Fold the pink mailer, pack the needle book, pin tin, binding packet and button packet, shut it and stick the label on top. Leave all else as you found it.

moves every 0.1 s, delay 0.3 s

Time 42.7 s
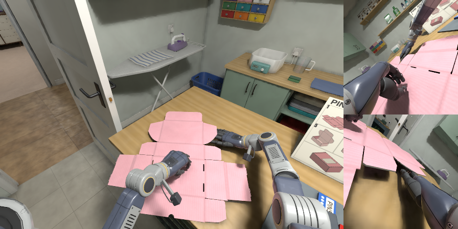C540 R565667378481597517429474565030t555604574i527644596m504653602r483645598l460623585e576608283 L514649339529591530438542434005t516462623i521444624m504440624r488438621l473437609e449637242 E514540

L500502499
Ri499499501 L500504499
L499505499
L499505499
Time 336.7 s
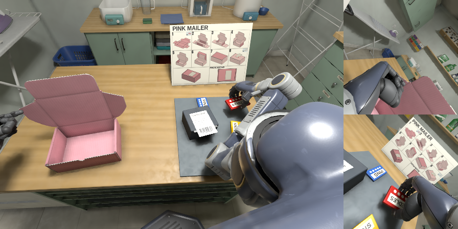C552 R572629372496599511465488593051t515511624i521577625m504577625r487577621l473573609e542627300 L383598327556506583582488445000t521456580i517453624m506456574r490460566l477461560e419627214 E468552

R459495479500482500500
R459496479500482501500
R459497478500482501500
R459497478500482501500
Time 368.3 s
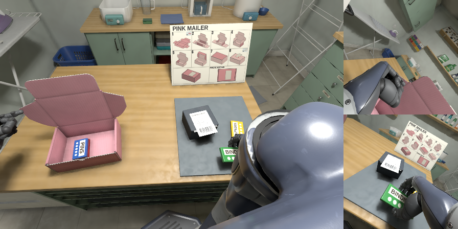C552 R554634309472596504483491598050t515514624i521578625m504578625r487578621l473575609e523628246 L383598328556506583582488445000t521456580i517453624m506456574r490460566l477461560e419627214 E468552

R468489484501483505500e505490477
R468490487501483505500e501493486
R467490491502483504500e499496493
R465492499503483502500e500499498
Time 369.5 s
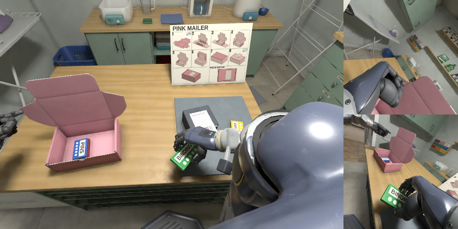C552 R509624307472595489420483558049t515514624i521578625m504578625r488579621l473575609e534629243 L383598328556506583582488445000t521456580i517453624m506456574r490460566l477461560e419627214 E468552

R461496512504485498500
R458497511505486498500
R455498510505487498500
R453499510505488498500
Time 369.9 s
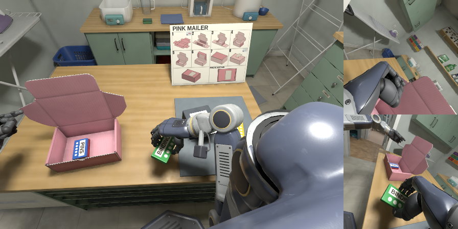C552 R489622313479597489407484532049t515514624i521578625m504578625r488579621l473575609e540634261 L383598328556506583583488445000t521456580i517453624m506456574r490460566l477461560e419627214 E468552

R453499511505488499500
R453499511505488499500e489492544
R453499511505488498500t501517497i499491499r499499500
R454499512506488498500
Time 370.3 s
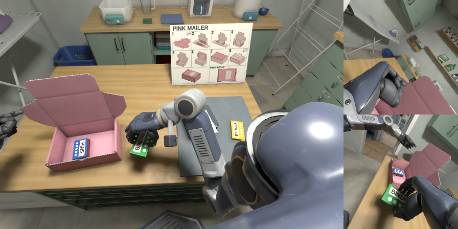C552 R471622317484598492402485514049t515514624i521578625m504578625r488579621l473575609e538633281 L383598328556506583583488445000t521456580i517453624m506456574r490460566l477461560e419627214 E468552

R453500511505488499500
R454503510504489498500
R455508509504489497500
R459517507503490497500
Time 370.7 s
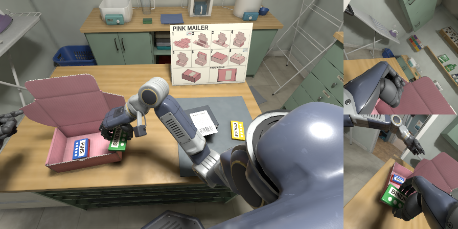C552 R450623322489599496401489494049t515514624i520578625m504578625r487579621l473575609e530627299 L383598327556506583583488445000t521456580i517453624m506456574r490460566l477461560e420627214 E468552

R466525506502492496500
R479533504501495497500
R492537502
R499533500501500501500
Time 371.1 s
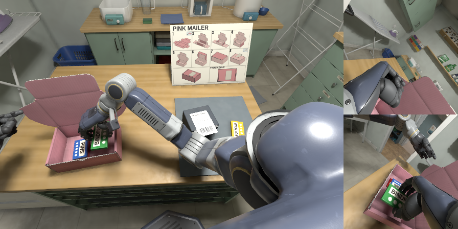C552 R432632325497600499403497477049t515514624i520578625m504578625r487579621l473575609e520620308 L383598327556506583582488445000t521456580i517453624m506456574r490460566l477461560e420627214 E468552

R501523500
R501512500
hold
hold
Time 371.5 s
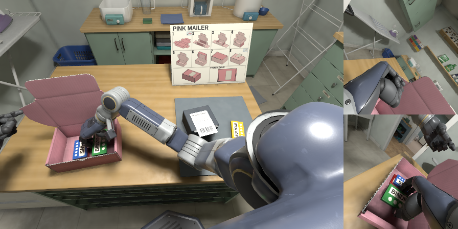C552 R430644325497600500403497476049t515514624i520578625m504578625r487579621l473575609e521622305 L383598327556506583582488445000t521456580i517453624m506456574r490460566l477461560e420627214 E468552

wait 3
R501499500
hold
R502498500
hold
hold
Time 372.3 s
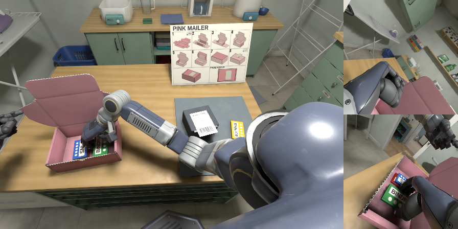C552 R430645325497600500403497476049t515514624i520578625m504578625r487579621l473575609e521622304 L383598327556506583582488445000t521456580i517453624m506456574r490460566l477461560e420627214 E468552

hold
R501501499
R500504499
R500505500
R501505500
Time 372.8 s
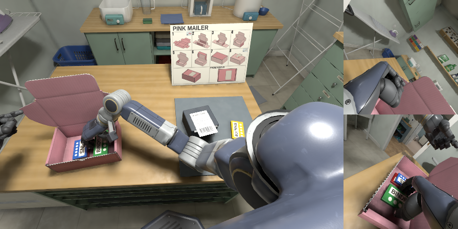C552 R430645325497600500403497476049t515514624i520578625m504578625r487579621l473575609e521623304 L383598327556506583582488445000t521456580i517453624m506456574r490460566l477461560e420627214 E468552

R501505499
R501505499
R501505499
R502505500
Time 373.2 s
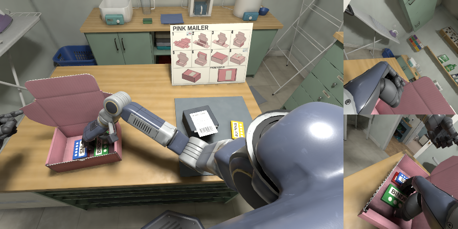C552 R430647325497600500403497476049t515514624i520578625m504578625r487579621l473575609e522623304 L383598327556506583582488445000t521456580i517453624m506456574r490460566l477461560e420627214 E468552

R502505500
R501505500
R501505500
R501499499
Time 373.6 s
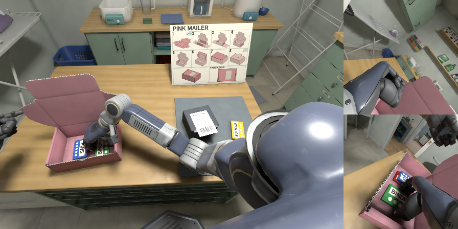C552 R430650325497600500403497476049t515514624i520578625m504578625r487579621l473575609e522624303 L383598327556506583582488445000t521456580i517453624m506456574r490460566l477461560e420627214 E468552

hold
hold
hold
hold
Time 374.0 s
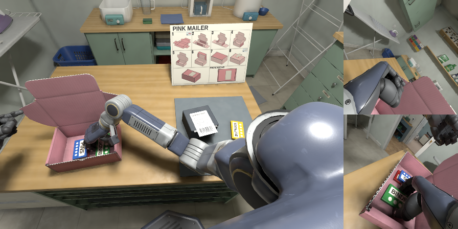C552 R430650325497600500403498476049t515514624i520578625m504578625r487579621l473575609e522623303 L383598327556506583582488445000t521456580i517453624m506456574r490460566l477461560e420627214 E468552

hold
Rt500512499i500493499m500495499
Rt500503500i500498500m500499500
Rt500499500i500501500m500501500r500501500l500501500
Rt500498500i500503500m500503500r500503500l500503500
Rt500497500i500504500m500504500r500504500l500504500
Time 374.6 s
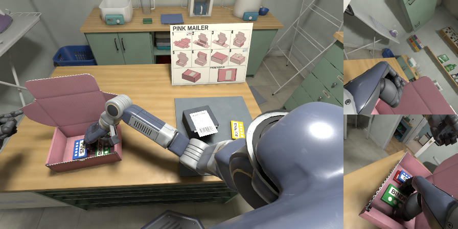C552 R430650325497600500403497476051t515513624i520579625m504579625r487579621l473575609e522624303 L383598327556506583582488445000t521456580i517453624m506456574r490460566l477461560e420627214 E468552

Rt500496500i500504500m500505500r500505500l500506500
Rt500495500i500505500m500505500r500506500l500511500
Rt500497500m500504500
hold
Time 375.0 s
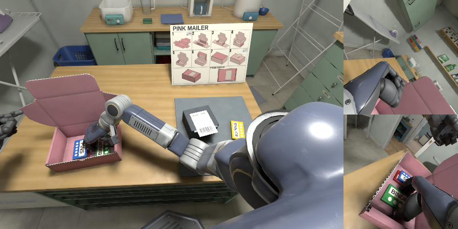C552 R430650325497600500403497476057t515510624i521582625m504582625r487583621l473579609e522624303 L383598327556506583582488445000t521456580i517453624m506456574r490460566l477461560e420627214 E468552

Rl500502500
Rt500507500i500494500m500495500r500495500l500495500
R501498500l500495500
R501495500t500499500i500501500m500501500r501500500l500501500
R501490499t500496500r500503500
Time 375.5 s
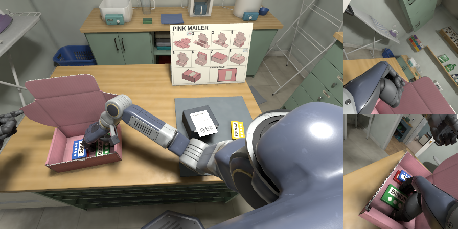C552 R430650325497600500403497476064t515507624i521586625m504586625r487587621l472589609e522624303 L383598327556506583582488445000t521456580i517453624m506456574r490460566l477461560e420627214 E468552

R501482499t500495500i500505500m500505500r500504500
R501469499l500501500
R503459498t500498500i500502500m500502500r500502500l500501500
R508458498500501501500t500498500
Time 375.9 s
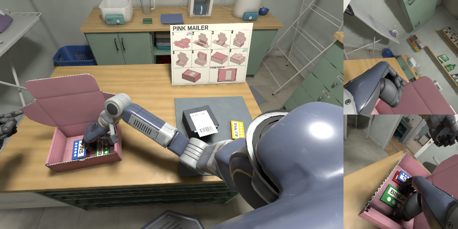C552 R430646325497600500403497476063t515508624i521586625m504586625r487586622l472589609e522623304 L383598327556506583582488445000t521456580i517453624m506456574r490460566l477461560e420627214 E468552

R515463499499502502500t500497500i500503500m500502500r500503500l500502499
R529475499499503503500
R542485499499505504500t500497500i500503500m500503500r500503500l500503499
R548490500498506505500l500501500
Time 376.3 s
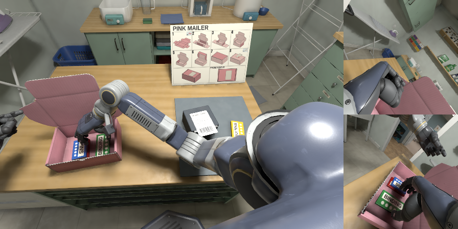C552 R433630325496600500403496477066t515506624i521587625m504588625r487588622l472590609e520620308 L383598327556506583582488445000t521456580i517453624m506456574r490460566l477461560e420627214 E468552

R549492501498505505500l500501500
R549495504499504504500
R549497508499504502500
R548499510499504501500
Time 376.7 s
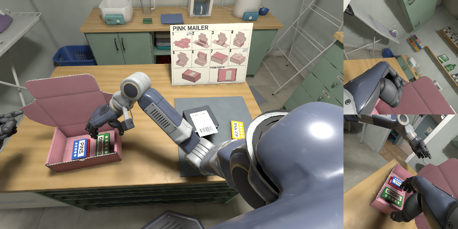C552 R453623325488599499402487486072t515503624i521590625m504591625r487591622l472592608e531627300 L383598327556506582582488445000t521456580i517453624m506456574r490460566l477461560e419627214 E468552

R548500511500504501500
R548500511500504500500
R548500510499504500500
R548501510499503501500
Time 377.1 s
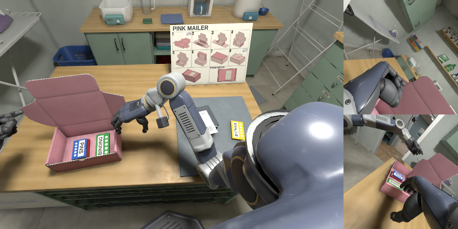C552 R471622329484599499402484492073t515503624i521591625m504591625r487591622l472592608e538630291 L383598327556506582582488445000t521456580i517453624m506456574r490460566l477461560e419627214 E468552

R547501510500503501500
R544500510500504500500
R542500509500503500500e514499502
R542500509500503500500e526497502
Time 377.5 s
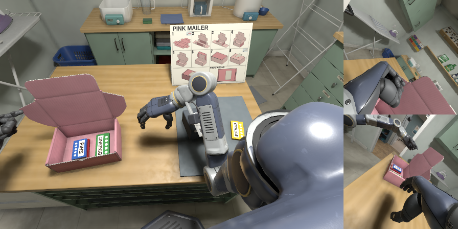C552 R494622334482598500402482498073t515503624i521591625m504591625r487591622l472592608e541632287 L383598327556506582582488445000t521456580i517453624m506456574r490460566l477461560e419627214 E468552

R543500508499503500500e533496501
R545500507499503500500l500501500e536494498
R547500504500503500500e538493494
R549500502500504499500e538491491
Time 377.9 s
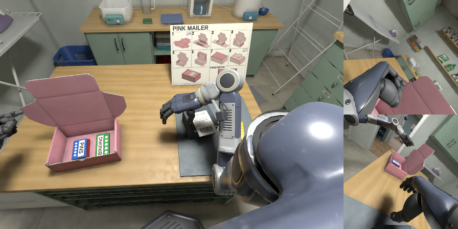C552 R511622338482598501402482503073t515503624i521591625m504591625r487591622l472592608e551631287 L383598327556506582582488445000t521456580i517453624m506456574r490460566l477461560e419627214 E468552

R549500501500504498500e537489490
R549500501500503499500t500499500i500501500r500501500e534488490
R548501501500503499500e532487490
R547501502500503498500e530485491
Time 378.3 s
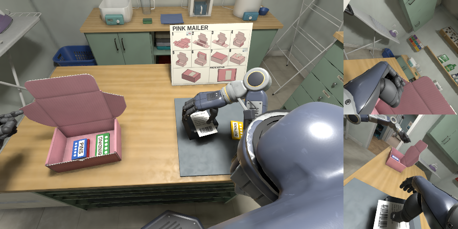C552 R531622339482598501402482508073t515503624i521591625m504591625r487591622l473592608e568627284 L383598327556506582582488445000t521456580i517453624m506456574r490460566l477461560e419627214 E468552

R547501502499503498500e527484492
R545507502499503497500m500501500e521487493
R541518503500502495500e513492494
R534526504499502493500e504498497
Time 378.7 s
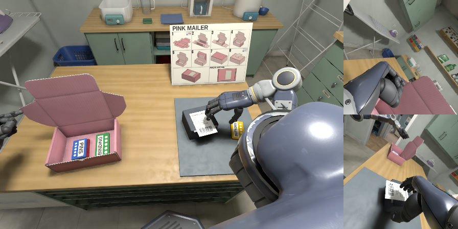C552 R553623341484599502402484512074t515502624i521591625m504591625r487592622l473592608e581621279 L383598328556506582582488445000t521456580i517453624m506456574r490460566l477461560e419627214 E468552

R526530503499502491500e498502499
R517529503499501492500e495504499
R508524502499500494500
R502515501500500496500
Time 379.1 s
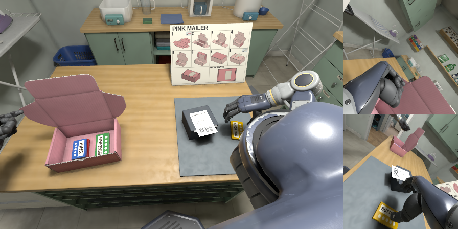C552 R570632342492600501402492516074t515502624i521591625m504592625r487592622l473592608e583619277 L383598328556506583582488445000t521456580i517453624m506456574r490460566l477461560e419627214 E468552

R500506499
R500501499500500499500
R500499499
hold
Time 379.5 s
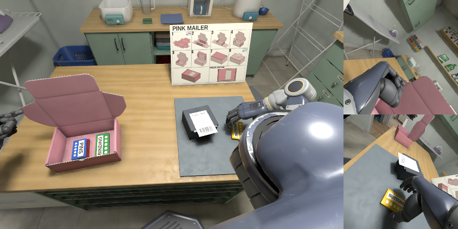C552 R574641343500600500401500517074t515502624i521591625m504592625r487592622l473592608e581620276 L383598328556506583582488445000t521456580i517453624m506456574r490460566l477461560e419627214 E468552

hold
hold
R499499499
hold
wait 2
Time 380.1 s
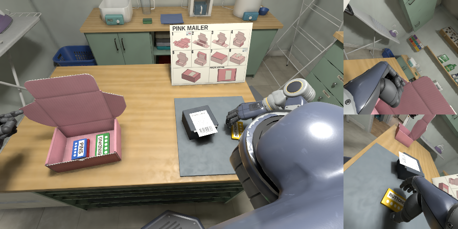C552 R574641343500600499401500517074t515502624i521591625m504592625r487592622l473592608e582620277 L383598328556506583582488445000t521456580i517453624m506456574r490460566l477461560e419627214 E468552

R499506498501500501500t500501500m500499500
R499512498t500502500i500499500r500499500l500501500
R500514499500500502500t500501500
R500513500e492504500
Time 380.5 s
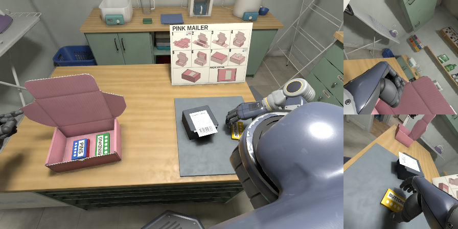C552 R573642343500600500401500517074t515502624i521591625m504592625r487592622l473592608e581621276 L383598328556506583582488445000t521456580i517453624m506456574r490460566l477461560e419627214 E468552

R500507499
hold
hold
R500500499
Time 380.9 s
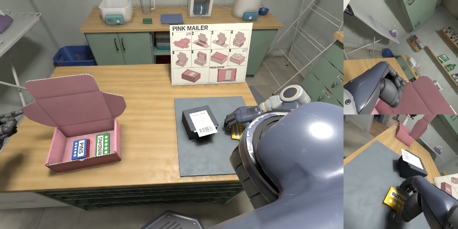C552 R573648343498600500401498517072t515503624i521591625m504591625r487591622l473593608e578623276 L383598328556506583582488445000t521456580i517453624m506456574r490460566l477461560e419627214 E468552

hold
R500501499
R500502499
R500503499
R500503499
R500503499
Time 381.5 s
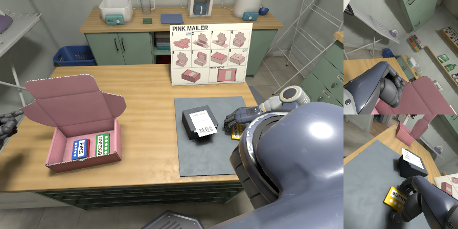C552 R573648343498600500401498517072t515503624i521591625m504591625r487591622l473593608e578623276 L383598328556506583582488445000t521456580i517453624m506456574r490460566l477461560e419627214 E468552

R500499499
hold
hold
hold
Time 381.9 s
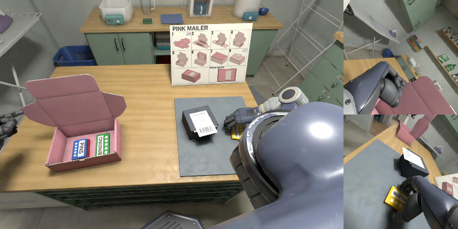C552 R573649343498600500401498517073t515503624i521591625m504591625r487591622l473593608e578623276 L383598328556506583582488445000t521456580i517453624m506456574r490460566l477461560e419627214 E468552

hold
hold
Rt500505500i500495500m500496500r500496500l500493501
R500500499t500506500m500495500r500495500l500492501
R500501499i500495500m500495500r500495500l500493501
